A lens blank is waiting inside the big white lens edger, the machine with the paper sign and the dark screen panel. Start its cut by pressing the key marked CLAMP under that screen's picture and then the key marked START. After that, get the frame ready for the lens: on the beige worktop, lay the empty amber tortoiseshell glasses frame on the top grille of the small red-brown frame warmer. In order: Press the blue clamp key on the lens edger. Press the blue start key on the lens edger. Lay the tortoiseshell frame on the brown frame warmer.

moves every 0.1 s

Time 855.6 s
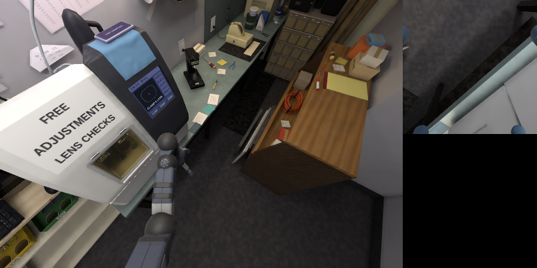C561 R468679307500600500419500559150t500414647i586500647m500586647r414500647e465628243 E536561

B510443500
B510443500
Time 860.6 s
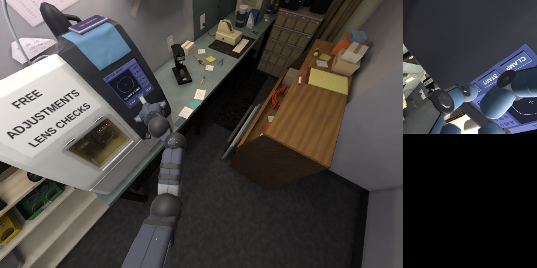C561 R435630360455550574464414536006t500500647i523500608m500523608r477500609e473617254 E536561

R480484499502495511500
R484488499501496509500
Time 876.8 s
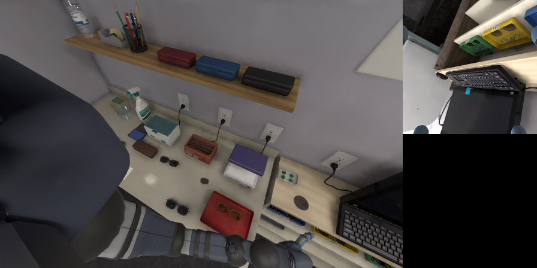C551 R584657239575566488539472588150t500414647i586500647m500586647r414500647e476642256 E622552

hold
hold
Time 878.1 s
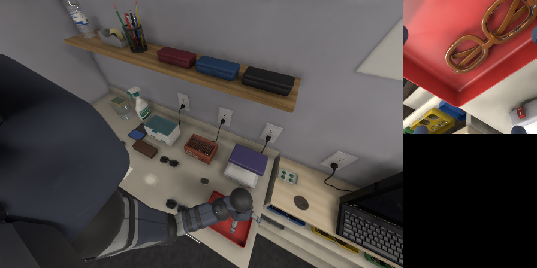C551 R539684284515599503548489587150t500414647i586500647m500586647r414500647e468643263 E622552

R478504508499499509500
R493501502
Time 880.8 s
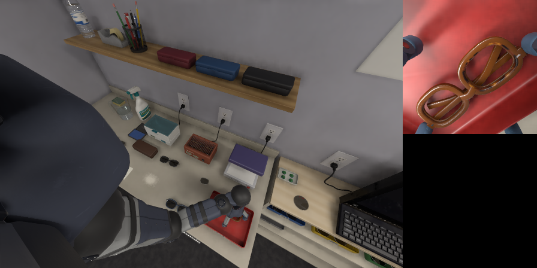C551 R533698286499600499548501588123t500430647i575500646m500569647r424500646e471643264 E622552

Rt500503500i489500502m500492501r511500502
Rt500507501i484500502m500487501r516500502
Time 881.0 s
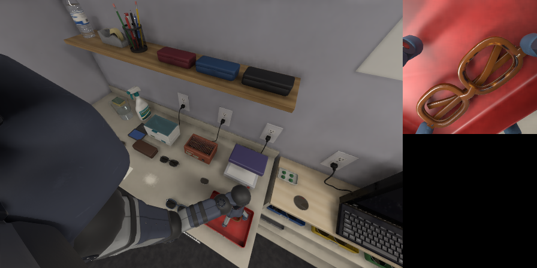C551 R533698286500600499548501588118t500430647i573500646m500565647r425500646e471643264 E622552

Rt500508501i483500502m500488501r517500502
hold
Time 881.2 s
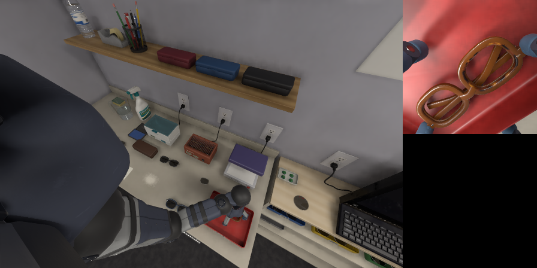C551 R533698286500600499548501588105t500436648i573500646m500557648r426500646e471643264 E622552

R500495500501500500500m500496500
R500486500501500498500t500494499i496500500m500513499r506500500
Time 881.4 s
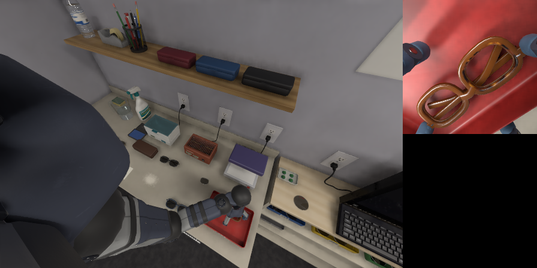C551 R533696286500600500548500588102t500437648i573500646m500555648r426500646e471643264 E622552

R499478501502500495500i495499500r507500500
R497472502503500492500i494499500r508500500
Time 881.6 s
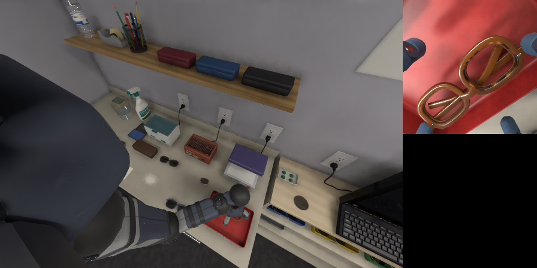C551 R533691287505600502548496588118t500432647i574500646m500566647r426500646e469643264 E622552

R491469509504500490500i492499501r509500501
R482470520505500491500i491500501r509500501
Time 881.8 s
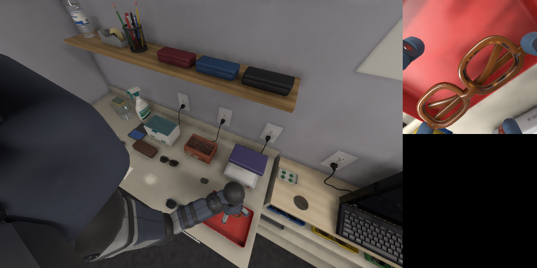C551 R531684289512599505547490588122t500431647i574499645m500568647r426500646e465644263 E622552

R474476530505500494500i489500502r510500502
R470484536505500497500r511500502
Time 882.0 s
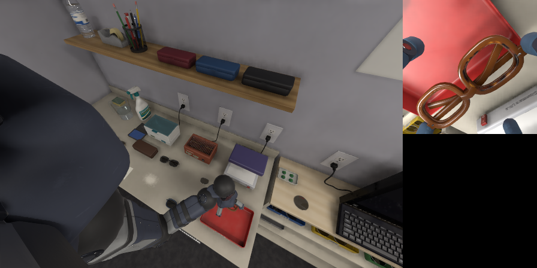C551 R525679296516598508547485587122t500431647i574500646m500569647r426500646e461644262 E622552

R469490539506500499500i488500502r512500502
R468492540506499500500i487501502
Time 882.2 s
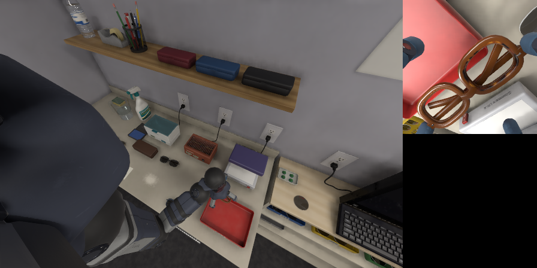C551 R518677305517598512547481586122t500431647i574500646m500569647r427500646e459644261 E622552

R468492541506499501500i486501502r513500502
R468492541506499502500i485501502r514500502
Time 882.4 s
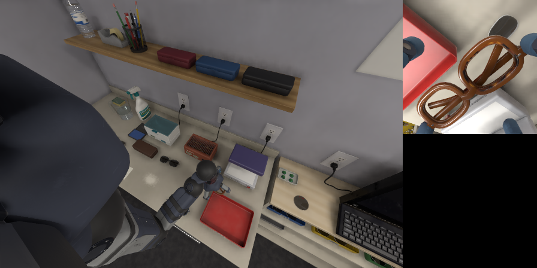C551 R512675314517597516546478586122t500431647i574500646m500569647r426500646e458644261 E622552

R469492541506499502500i484500502r515500502
R471493543505499503500i483500502r516500502
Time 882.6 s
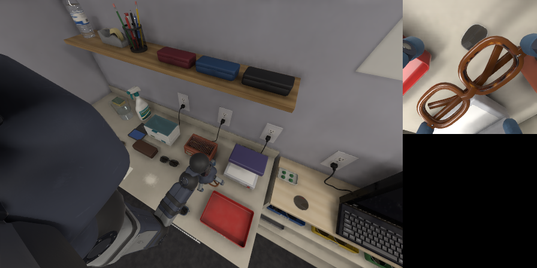C551 R505674322516597520546475585122t500431647i573500646m500569647r426500646e458644263 E622552

R475493546504499503500r517500502
R479493548504499503500i482500502r518500501
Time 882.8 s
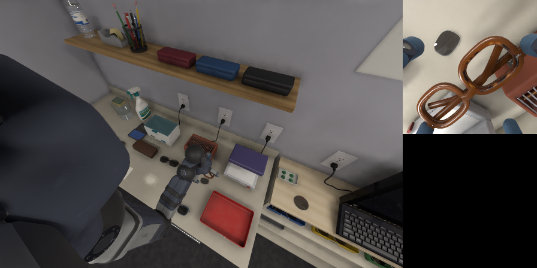C551 R500672332514597522546474585122t500431647i573500646m500569647r426500646e460644267 E622552

R483494549503499503500i481500502r519500501
R488496551501500504500i480500502r520500501
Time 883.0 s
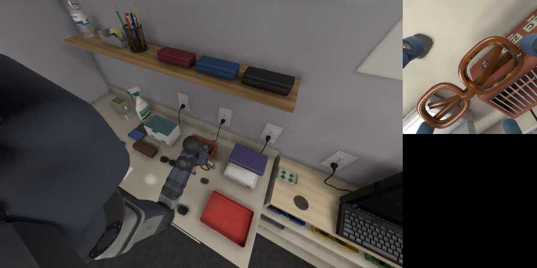C551 R497671343512596523546474585122t500431647i573500646m500569647r427500646e463643273 E622552

R494496553498500504500i479499502
R499496553496499504500i478499502r521500502
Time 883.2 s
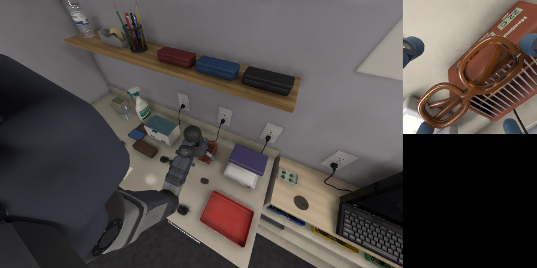C551 R496670354510597521547477585122t500431647i573500646m500569647r427500646e466640283 E622552

R502497549494499504500r522500502
R504499542491500505500i477500502
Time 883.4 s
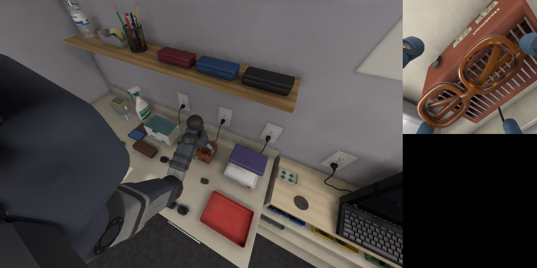C551 R497670364506599515547483587122t500431647i573500646m500569647r427500646e469635294 E622552

R505499532490500505500i476500501r523501501
R505498524491500504500i475500501r524501501
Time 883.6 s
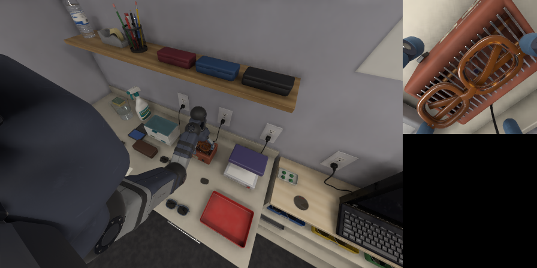C551 R498670370503600508548492587122t500431647i573500646m500569647r427500646e473629304 E622552

R503499516493500503500i474500501r525500501
R502499512495500502500i474501501r526500501
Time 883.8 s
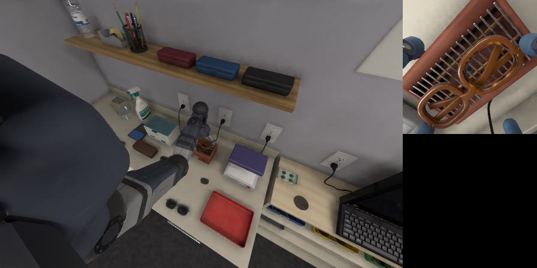C551 R498670373500600503548497588122t500431647i573500646m500569647r427501646e475625310 E622552

R502500507496500501500i473501501r527499501
Ri472501501
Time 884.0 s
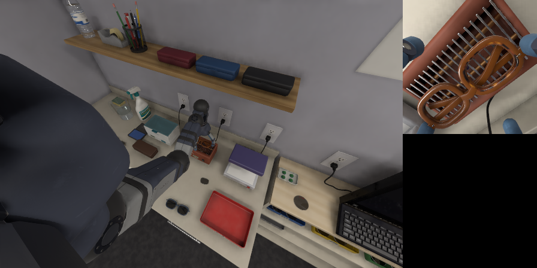C551 R499670375500600500548500588122t500431647i573500646m500569647r427500646e476622313 E622552

R500500501i471500501r528499501
Rr529500501
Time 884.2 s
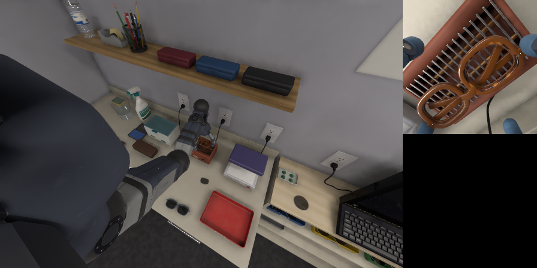C551 R499670375500600500548500588122t500431647i573500646m500569647r427500646e476621313 E622552

Ri470500501r530500501
Ri469500501r531500501
R500502500i468500500
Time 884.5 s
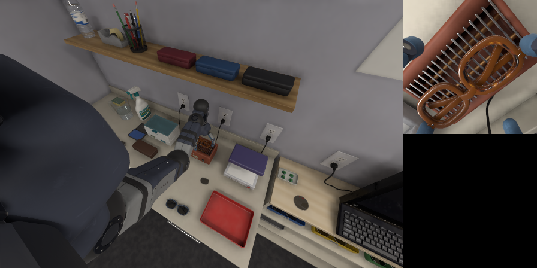C551 R498670375500600500548500588122t500431647i573500646m500569647r427500646e476621313 E622552

R501507499r532500501
R501512499500499500500i467499500r533500501
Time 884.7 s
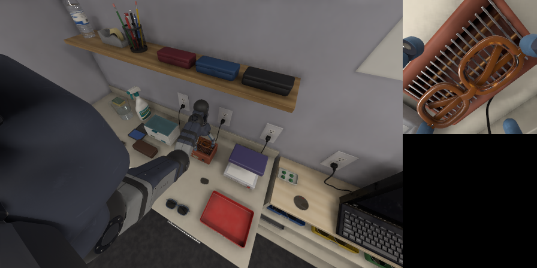C551 R499671375500600500548500588122t500431647i573500646m500569647r427500646e476622313 E622552

R500513499i466499500
R500511500i465499500r534501500
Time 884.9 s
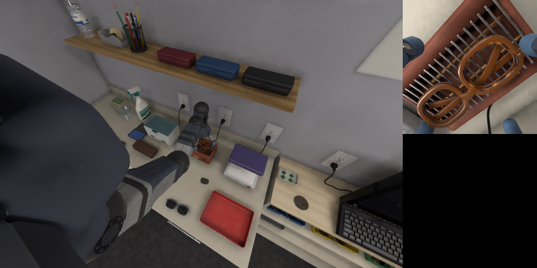C551 R499674375500600500547500588122t500431647i573500646m500569647r427500646e476622313 E622552

R500509500r535501500
R501506500i464500500r536500500
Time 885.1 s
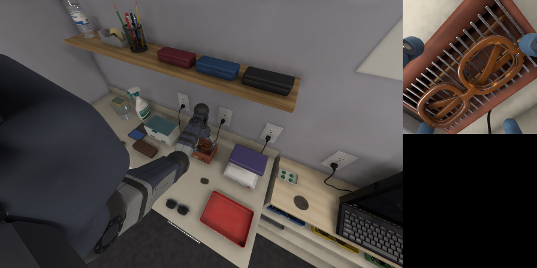C551 R499676375500600500547500588122t500431647i573499646m500569647r427501646e475622312 E622552

R500503499i463500499
Ri463501499r537500500
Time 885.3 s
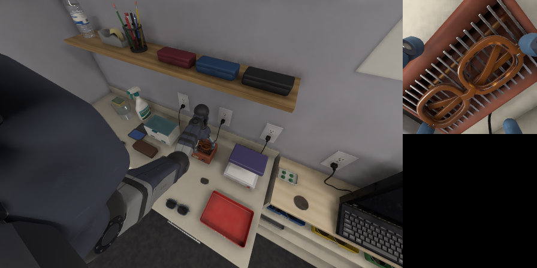C551 R499677374500600500547500588122t500431647i573499646m500569647r427500646e475623312 E622552

Ri462501499r538500499
Ri461501499r539500499
Rt500496500i465501501m500504500r535499501
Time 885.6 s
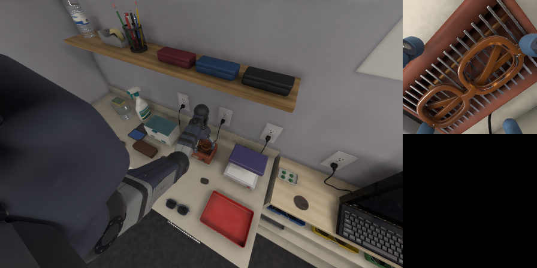C551 R499677374500600500547500588122t500431647i573500646m500569647r427500646e475623312 E622552

Rt500493500i468500503m500508500r532499503
Rt500490500i472500505m500511500r528499505
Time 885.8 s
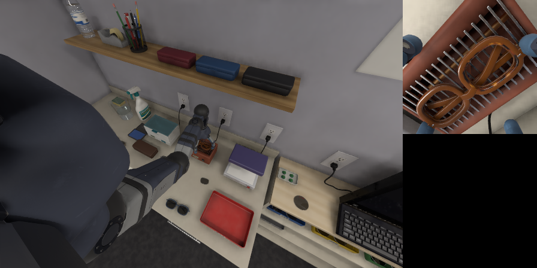C551 R499677374500600500547500588129t500427647i573500646m500572647r427500646e475623312 E622552

Rt500489500i477500507m500511500r523500507
Rt500490499i481500507m500510499r518500507
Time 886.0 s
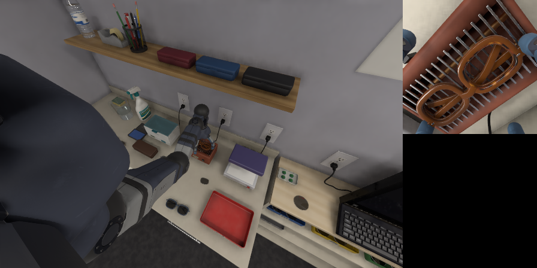C551 R499676374500600500547500588144t500420647i573500649m500580647r427499649e475623312 E622552

Ri484500506m500506500r516501506
Rt500498500i487500505r514501505
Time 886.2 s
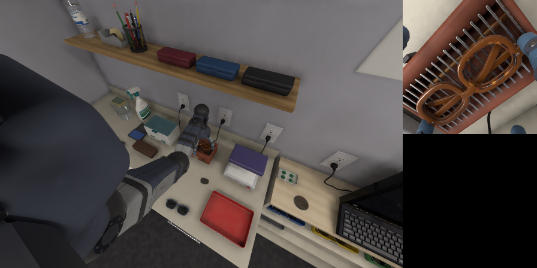C551 R499676375500600500547500588150t500414646i573500651m500586646r426499651e475623312 E622552

Ri489500503r512501503
Ri491501502r509501502
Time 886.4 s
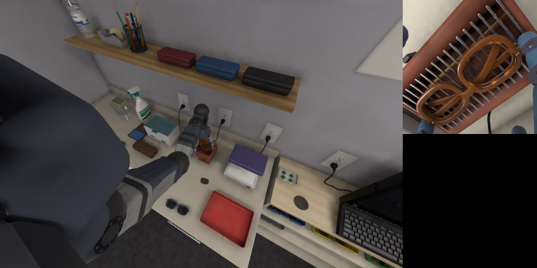C551 R499676375500600500547500588150t500414647i574500652m500586647r426500652e475623312 E622552

Ri493501501r507501501
Ri496501501r505501501
Ri498500500r502501500
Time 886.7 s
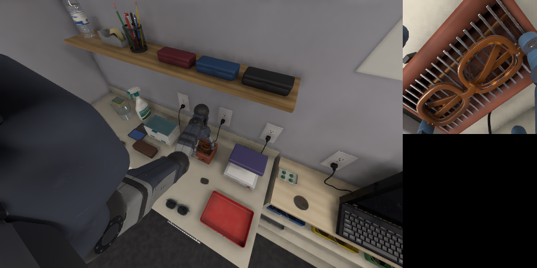C551 R499676374500600500547500588150t500414647i575500651m500586647r425500651e475623312 E622552

Ri500500499r500501500
Ri502500499r498500499
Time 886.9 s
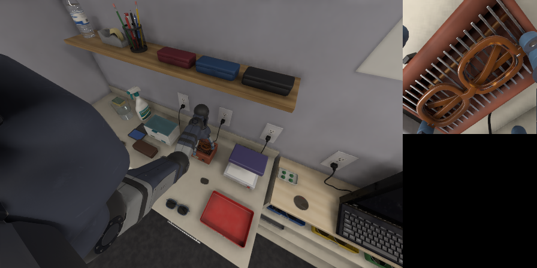C551 R499677374500600500547500588150t500414647i575500651m500586647r424501651e475623312 E622552

Ri504500498r496500498
Ri506500498r495500498
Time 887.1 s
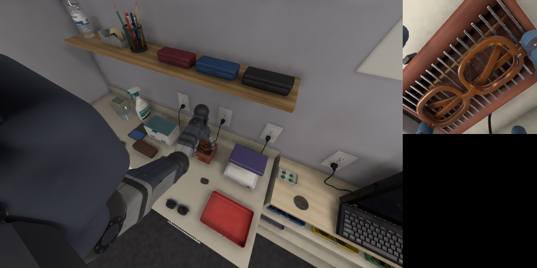C551 R499677374500600500547500588150t500414647i577500650m500586647r422501650e475623312 E622552

Ri508500497r492499497
Ri507500497r493499497
